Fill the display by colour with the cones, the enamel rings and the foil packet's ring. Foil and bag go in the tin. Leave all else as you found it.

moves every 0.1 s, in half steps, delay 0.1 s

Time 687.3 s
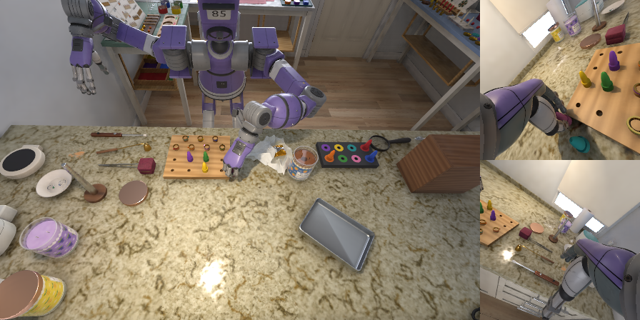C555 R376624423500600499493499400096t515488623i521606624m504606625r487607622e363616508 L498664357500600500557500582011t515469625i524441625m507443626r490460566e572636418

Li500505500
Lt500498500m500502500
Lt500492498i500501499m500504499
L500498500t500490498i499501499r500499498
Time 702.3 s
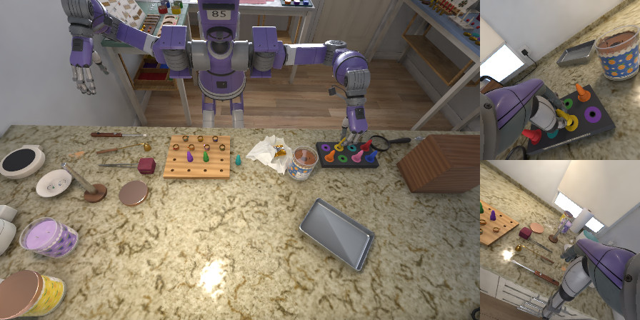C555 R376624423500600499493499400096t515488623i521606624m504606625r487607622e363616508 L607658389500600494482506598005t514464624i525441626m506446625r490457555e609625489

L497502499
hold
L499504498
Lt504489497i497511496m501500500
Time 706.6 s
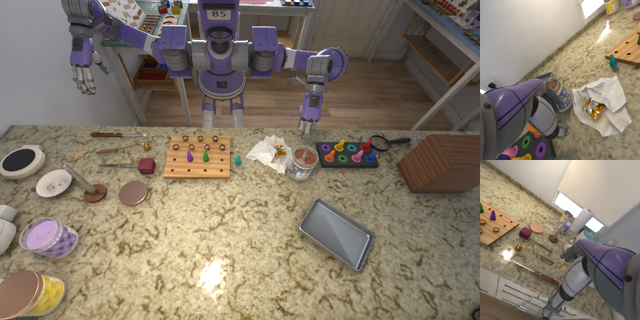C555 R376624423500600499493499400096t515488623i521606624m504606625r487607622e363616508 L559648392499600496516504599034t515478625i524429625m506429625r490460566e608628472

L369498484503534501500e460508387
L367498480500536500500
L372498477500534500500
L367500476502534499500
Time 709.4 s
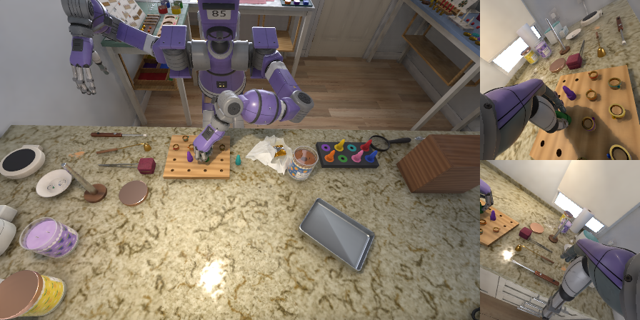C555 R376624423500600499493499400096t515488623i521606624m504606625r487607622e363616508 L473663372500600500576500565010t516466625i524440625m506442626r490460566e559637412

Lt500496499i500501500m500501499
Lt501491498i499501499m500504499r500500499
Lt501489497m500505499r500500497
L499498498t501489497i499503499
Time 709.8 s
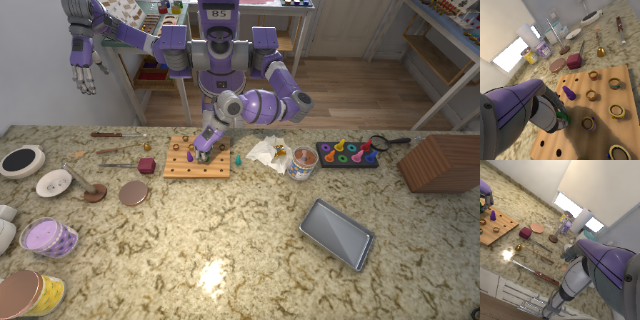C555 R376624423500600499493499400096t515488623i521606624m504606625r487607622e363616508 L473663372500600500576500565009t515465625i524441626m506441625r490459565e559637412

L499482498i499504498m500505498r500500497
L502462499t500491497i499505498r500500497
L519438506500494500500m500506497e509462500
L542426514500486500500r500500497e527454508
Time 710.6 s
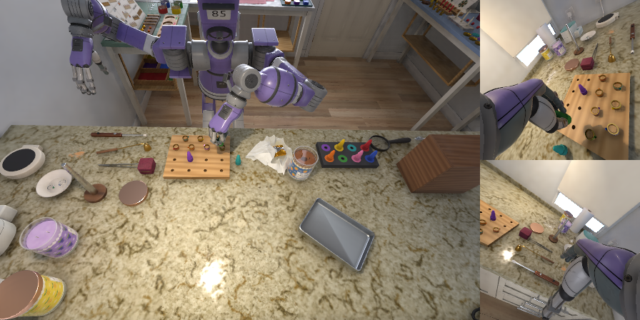C555 R376624423500600499493499400096t515488623i521606624m504606625r487607622e363616508 L490643377500600499564501577008t516464625i523441625m506442625r490458558e569627416

L632474522502468499500m500507497
L632480518502466499500t500488496r500499499
L632488518502464499500
L632492518502464499500e570496585
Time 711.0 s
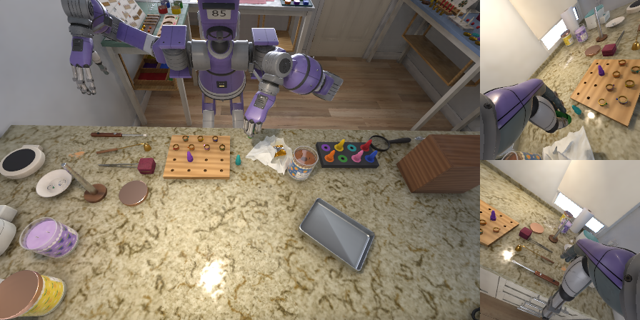C555 R376624423500600499493499400096t515488623i521606624m504606625r487607622e363615508 L517638381500600499544501590007t516464624i523441625m506442625r490457556e587626430

L637496511500464500500e564498590
L638500504500464500500e553504587
L632504497502464499500e541506578
L632504493502464499500e533502571
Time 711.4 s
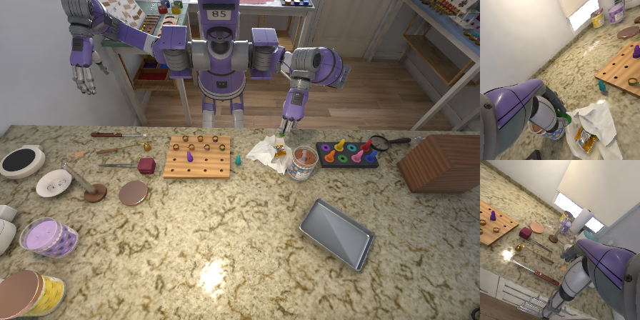C555 R376624423500600499493499400096t515488623i521606624m504606625r487607622e363616508 L547637383499600499518501598007t516464624i523441625m506442625r490457556e600626448

L632506488501466497500
L636508487499466498500
L639510485499466498500
L634514483500468500500
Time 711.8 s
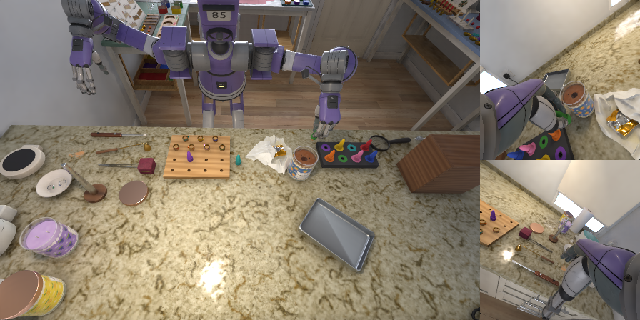C555 R376624423500600499493499400096t515488623i521606624m504606625r487607622e363616508 L575638381499600500493500600007t516464624i523441625m506442625r490457556e606627462

L622520478500472500500
L602528475499478498500t499489497i500505499m500507497
L583532476501482497500
L559534482501486497500
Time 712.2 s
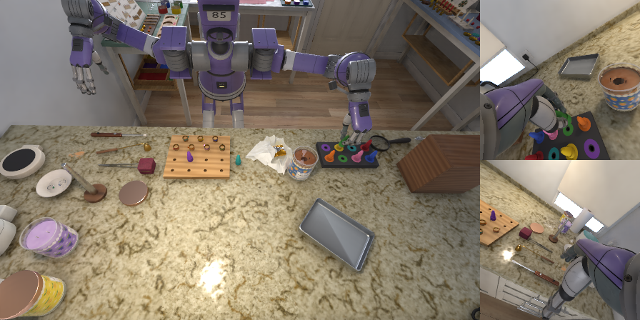C555 R376624423500600499493499400096t515488623i521606624m504606625r487607622e363616508 L600643377499600500475500597007t516464625i524441625m506442625r490457556e607628466

L535532488499492498500
L516528496499496498500
L504516500
hold
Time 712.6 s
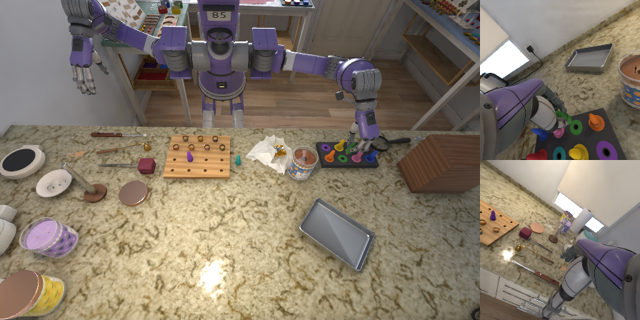C555 R376624423500600499493499400096t515488623i521606624m504606625r487607622e363616508 L606649375500600500469500595007t516464625i524442625m506442625r490457556e607629467

hold
hold
hold
L500514500499500498500
L501526502
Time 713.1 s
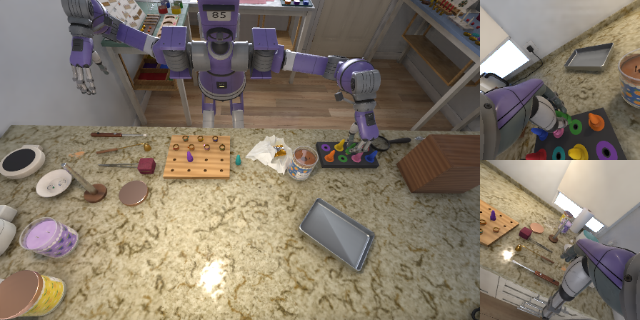C555 R376624423500600499493499400096t515488623i521606624m504606625r487607622e363616508 L606650375500600500469500595007t516464625i524442625m506442625r490457556e607629467

L499534503498500496500
L499530503m499508496
L499526503
L499522503
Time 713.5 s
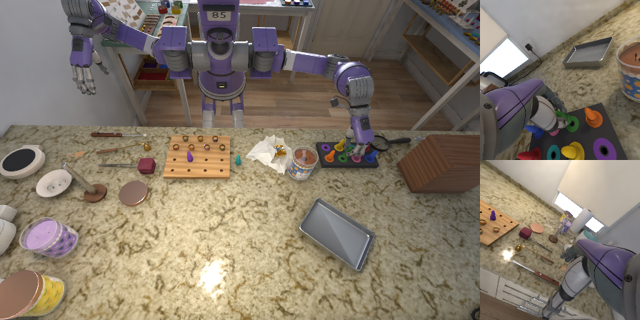C555 R376624423500600499493499400096t515488623i521606624m504606625r487607622e363616508 L606656375502600499469502595007t516464625i524442625m506442625r490457556e608630470

L501518502
L501512502
hold
hold
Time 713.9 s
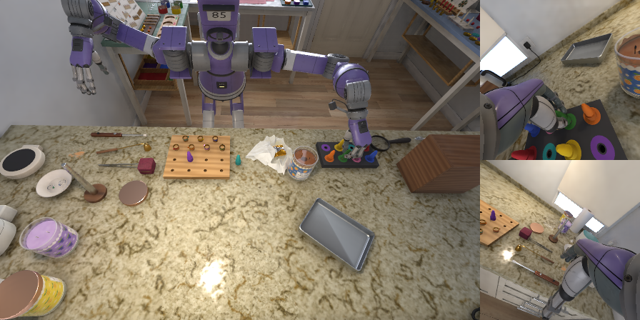C555 R376624423500600499493499400096t515488623i521606624m504606625r487607622e363616508 L606659375502600499469502595007t516464625i524442625m505443625r490457556e608630471

hold
L500506500t500494498i499502499m500504498
L500512500t500500499i500501500m500501500
Lt500501500i500499500m500499500
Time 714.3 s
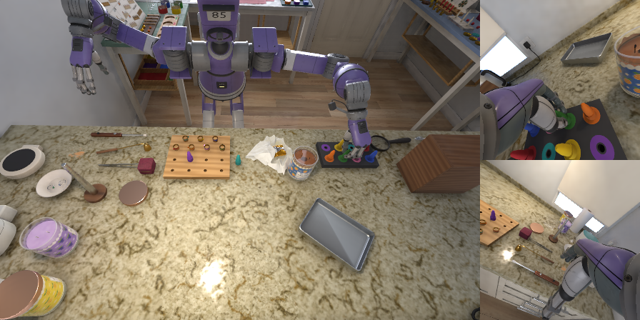C555 R376624423500600499493499400096t515488623i521606624m504606625r487607622e363616508 L606660376502600499469502595008t516465625i524442625m505442625r490457556e608630472

Lt500501500i500498500m500498500
Lt500502500i500497500m500497500
L500496500t500502500i500497500m500497500e500494500
L501478502t500508500i500492500m500491500r500501504e500492500
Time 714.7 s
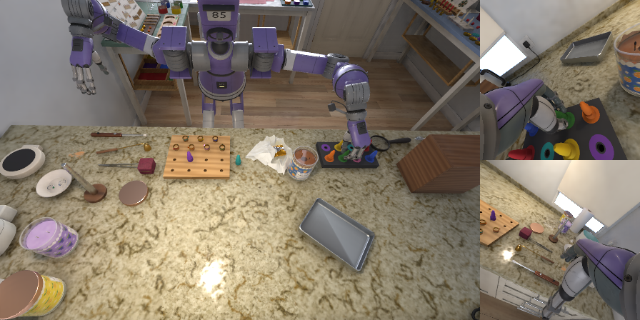C555 R376624423500600499493499400096t515488623i521606624m504606625r487607622e363616508 L606661376502600499469502595012t516467625i524439625m505440625r490457556e608631472

L498458501t500511500i500489500m500489500r500502506e500490491
L487440500502504499500i500492500m501491500r500503507
L470428500502510499500r500501505
L436430498500518500500r500500504
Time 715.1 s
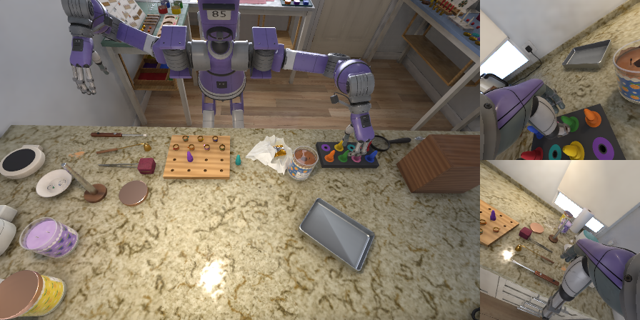C555 R376624423500600499493499400096t515488623i521606624m504606625r487607622e363616508 L605651376503600499471501596033t516477625i524429625m506429625r490460562e608629470

L402442495500524500500r500500503
L380458492500528500500
L373472486501530502500
L369480488501534502500t500499500e481492442
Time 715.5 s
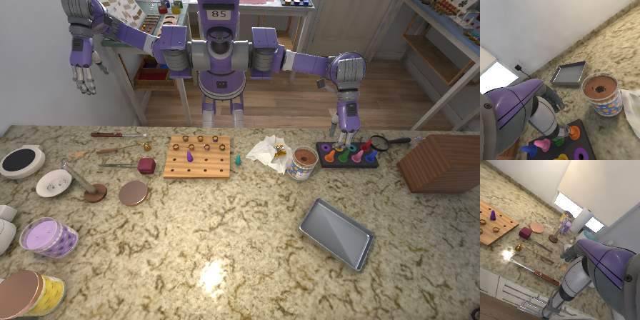C555 R376624423500600499493499400096t515488623i521606624m504606625r487607622e363616508 L583640375502600499489502599034t516478625i524429625m506428625r490460566e606628462

Re501498502 L368486491501536502500
L369490493501536502500
L366498492501536502500
L370506490501536502500
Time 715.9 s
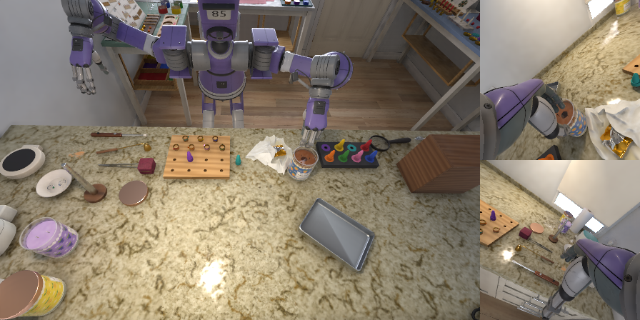C555 R376624423500600499493499400096t515488623i521606624m504606625r487607622e363615508 L555637373502600499515501599034t516477625i524429625m506428625r490460566e601625450

L372508489501536502500
L369514493501534502500
L370522494501532502500
L375526494501528502500
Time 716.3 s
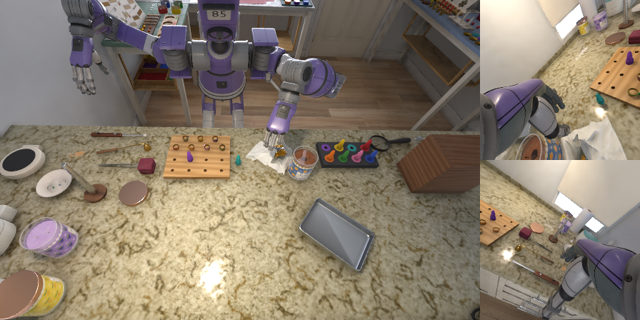C555 R376624423500600499493499400096t515488623i521606624m504606625r487607622e363615508 L527639371501600499539500592034t516477625i524429625m506428625r490460566e591627435

L387530492501524502500
L416538495499518503500
L443548499498514501500e480518484
L470546500500510500500
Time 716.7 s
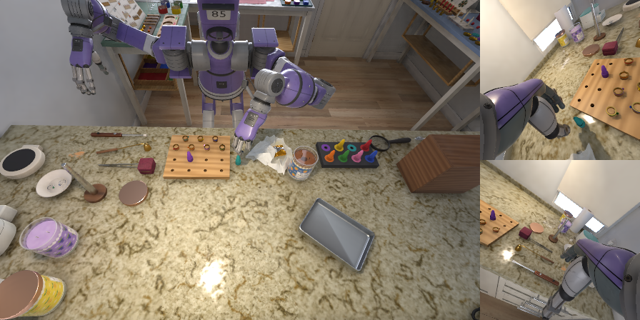C555 R376624423500600499493499400096t515488623i521606624m504606625r487607622e363615508 L506647370500600500554500584034t516477625i524429625m506428625r490460566e580630423

L491532500
L500520500
hold
hold
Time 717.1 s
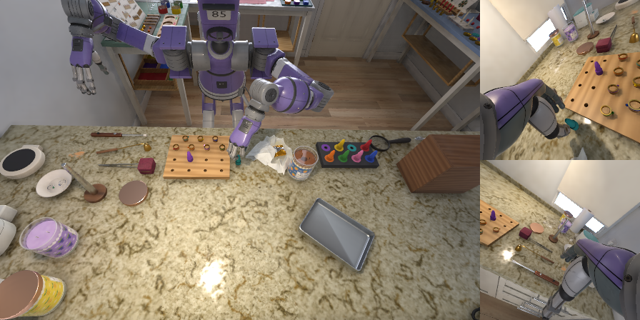C555 R376624423500600499493499400096t515488623i521606624m504606625r487607622e363616508 L503653370500600500556500583034t516477625i524429625m506428625r490460566e579633423

hold
L499522498t499494500i499505500m500505500
L499542498
L501546497t500494500m500505500
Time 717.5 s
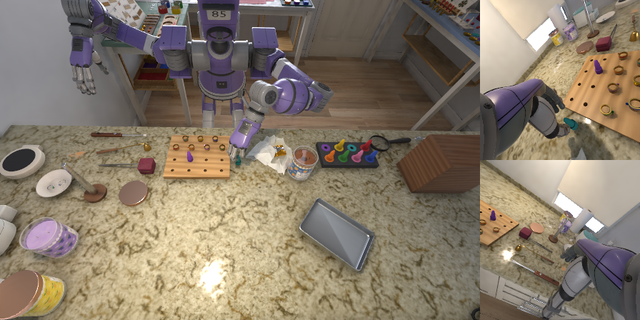C555 R376624423500600499493499400096t515488623i521606624m504606625r487607622e363616508 L503656370500600500556500583029t515475625i524431625m506431625r490460566e579634423

L503538496t500494500i500505500m500505500
L502530499m500505500
L500520500t500495500i500504500m500505500
L498510501t500495500i500505500m500505500
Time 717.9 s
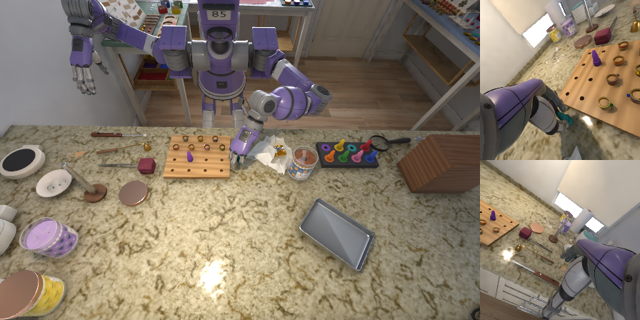C555 R376624423500600499493499400096t515488623i521606624m504606625r487607622e363616508 L503663369500600500556500583016t515468625i524437625m506437625r490460566e580638424

Lt500495500i500505500m500505500
Lt500494500i500505500m500505500
Lt500497499i500501500m500501500
Lt501492497i499502499m500502498r500500499
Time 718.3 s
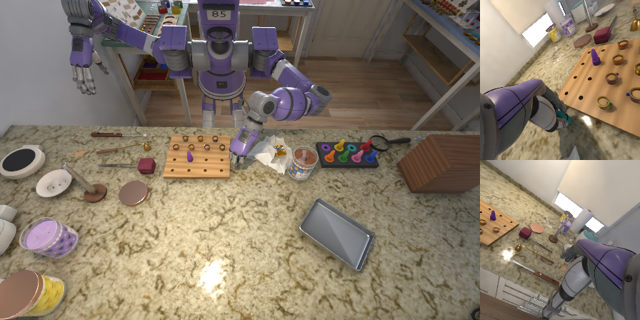C555 R376624423500600499493499400096t515488623i521606624m504606625r487607622e363616508 L503664369500600500556500583010t515466626i524441626m506441626r490460566e580639424

Lt501488495i499504498m500504497r500500497
Lt501487496i499505498m499506497
Li499506498r500500497
L500498500r500500497
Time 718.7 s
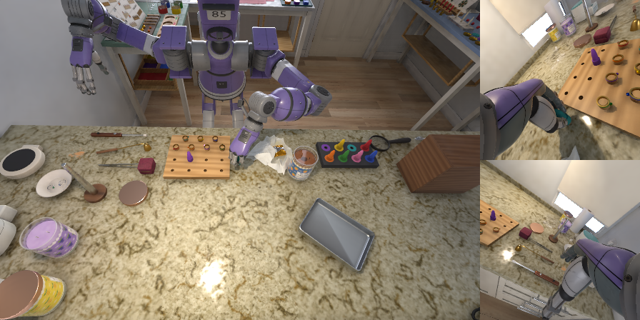C555 R376624423500600499493499400096t515488623i521606624m504606625r487607622e363616508 L503664369500600500556500583008t515463624i524440625m506441625r490460563e580639424

L500482500m500505498
L504460503500498500500r500500497
L517434511500492500500
L536418524500484500500r500499497
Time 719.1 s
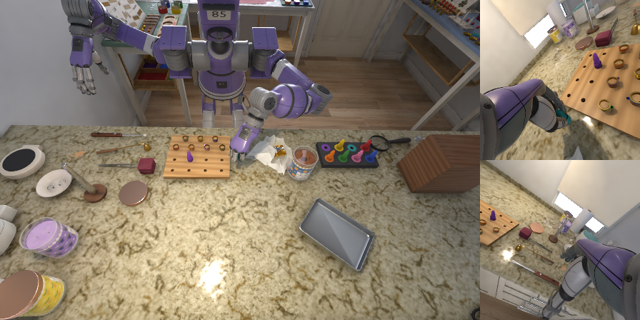C555 R376624423500600499493499400096t515488623i521606624m504606625r487607622e363616508 L504659370500600500555500583007t515463624i524440625m506441625r490460560e580637424

L565420538500474500500
L591430547500468500500e555456552
L610446548500464500500i499507498r500499498
L619462545503462501500
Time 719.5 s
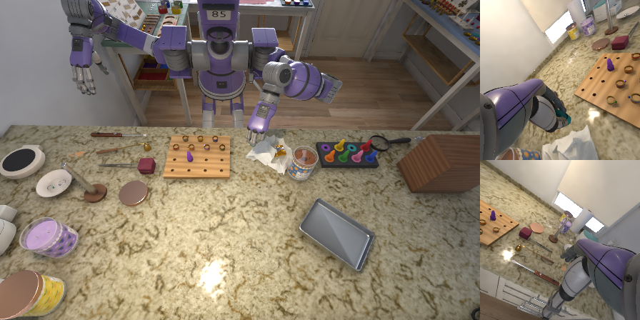C555 R376624423500600499493499400096t515488623i521606624m504606625r487607622e363616508 L519642378500600499538501593007t515463624i524440625m506441625r490459557e587629430

L622476542503460501500
L623486539502456499500r500499499
L625494535502454499500
L627498530502454499500
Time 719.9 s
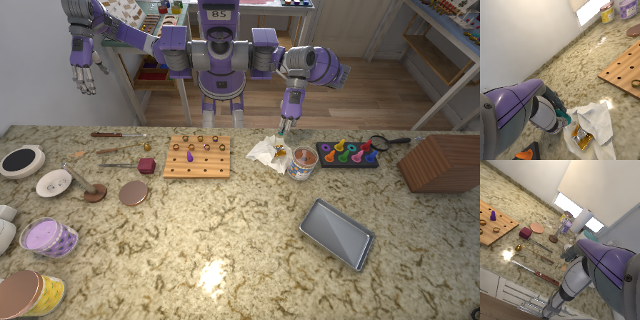C555 R376624423500600499493499400096t515488623i521606624m504606625r487607622e363616508 L545638387499600499508501600007t515463624i524441625m506441625r490458556e600626448

L630496523502456499500
L632496518501456497500
L631502512499456498500
L634508508499456498500
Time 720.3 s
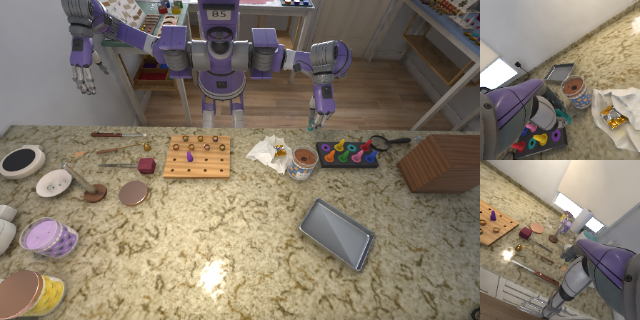C555 R376624423500600499493499400096t515488623i521606624m504606625r487607622e363616508 L573637391500600500475500597007t515463624i524441625m506441625r490457555e607626465

L632512502500460500500
L630512497502462499500
L621520492501466497500
L614528489499470498500
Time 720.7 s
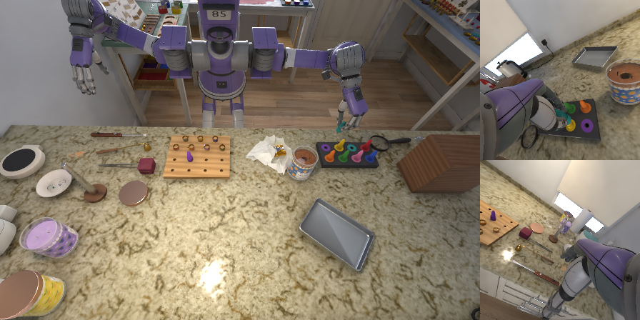C555 R376624423500600499493499400096t515488623i521606624m504606625r487607622e363616508 L601639391499600500448499585007t515463624i524441625m506441625r490457555e609626476

L588532487499480498500
L566534488499484498500
L536530492499490498500
L516526496
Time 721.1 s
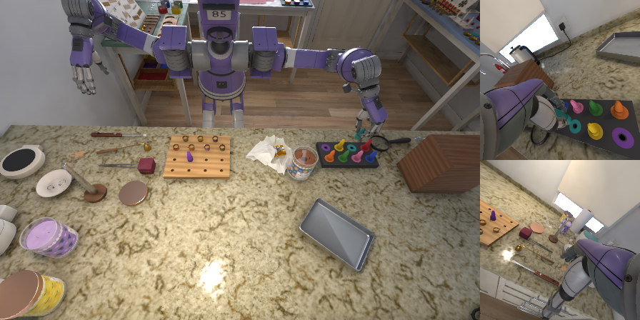C555 R376624423500600499493499400096t515488623i521606624m504606625r487607622e363616508 L619646389500600500436500577007t515463624i524441626m506441625r490457555e609627478

L504516498
L500506500
hold
hold
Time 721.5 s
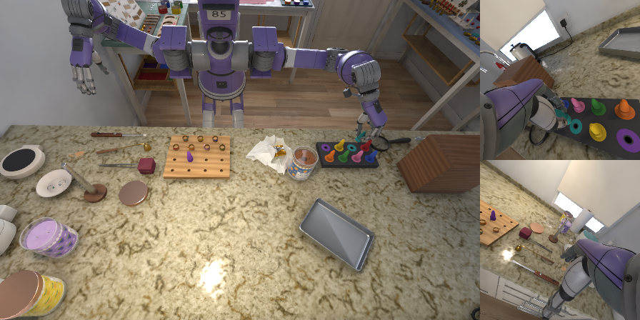C555 R376624423500600499493499400096t515488623i521606624m504606625r487607622e363616508 L620649389500600500435500576007t515463624i524441626m506441625r490457555e609627479

L498514501496500497500
L499528503492500498500
L499534503492500498500
L498532501492500498500
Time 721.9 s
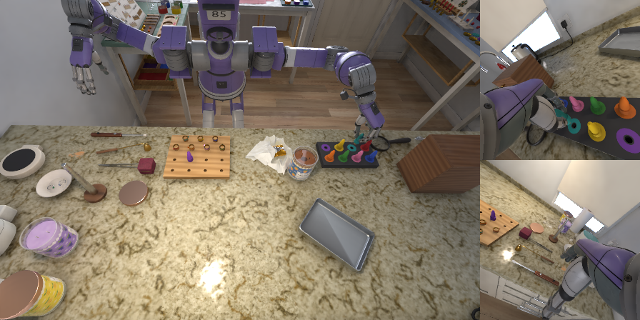C555 R376624423500600499493499400096t515488623i521606624m504606625r487607622e363616508 L620653389501600496435504576007t515463624i524441626m506441625r490457555e609627482

L497528499
L498522501
L498518501
L498512501
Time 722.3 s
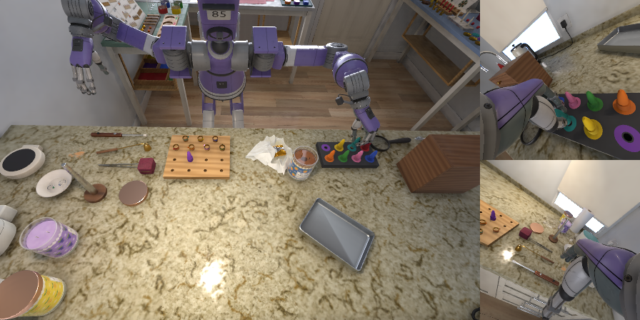C555 R376624423500600499493499400096t515488623i521606624m504606625r487607622e363616508 L619658389502600493435507576007t515463624i524441626m506441625r490457555e609626485

L500506500
hold
hold
Lt501489496i498508497m500504499
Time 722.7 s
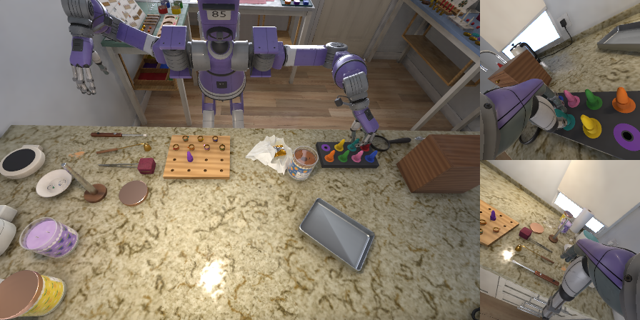C555 R376624423500600499493499400096t515488623i521606624m504606625r487607622e363616508 L619659389502600493435507576007t515463624i524441626m506441625r490457555e609626486

L500502500t500492497i499506498m500503499
L500508500t500497499i500502499m500501499
L500514500t500501500i500499500m500499500
L500512500i500498500m500498500
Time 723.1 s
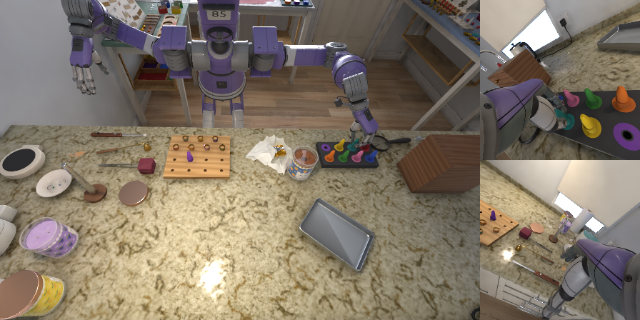C555 R376624423500600499493499400096t515488623i521606624m504606625r487607622e363616508 L619660389502600493435507576008t515464624i524441625m506441625r490457555e609626486

Lt500502500i500498500m500498500
L500500500t500502500i500497500m500497500
L500494500t501507500i500494500m500493500r500501502
L500478500t501511500i499490500m500486500r500501505
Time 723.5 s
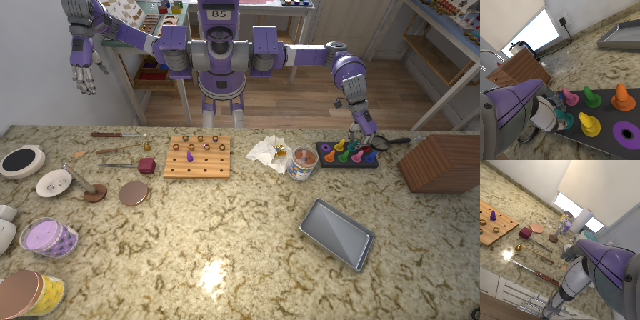C555 R376624423500600499493499400096t515488623i521606624m504606625r487607622e363616508 L619661389502600494435507576013t515466625i524438625m506439625r490457555e609626486

L497460499t500510500m500490500r500501506
L486450503500504500500m500495501r500501505
L470450507500508500500r500501505
L437456509502514499500r500501504
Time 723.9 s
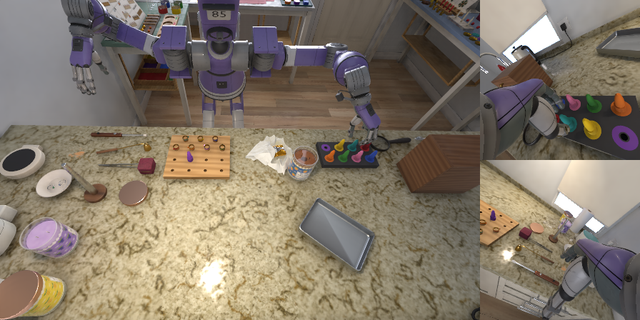C555 R376624423500600499493499400096t515488623i521606624m504606625r487607622e363616508 L617653390502600493437507577034t515477625i523429625m506428625r490459562e609626485

L404462508502520499500r500501503
L383470510501528502500r500500502
L375478512501532502500
L370486511503534501500
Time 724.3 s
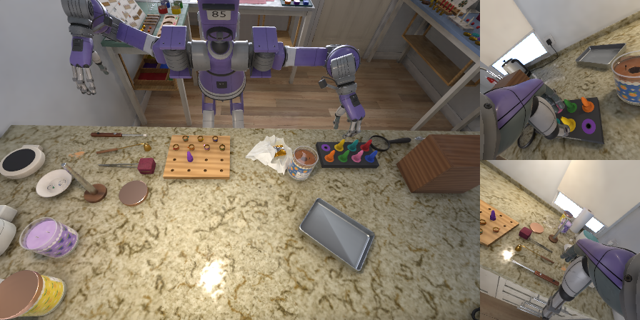C555 R376624423500600499493499400096t515488623i521606624m504606625r487607622e363616508 L597646392501600493450506586034t515477625i523428625m506428626r490460566e609626483

L361490506503538501500
L361492499503540501500e495512430
L362492496503540501500e487512416
L365492493503540501500e479510405
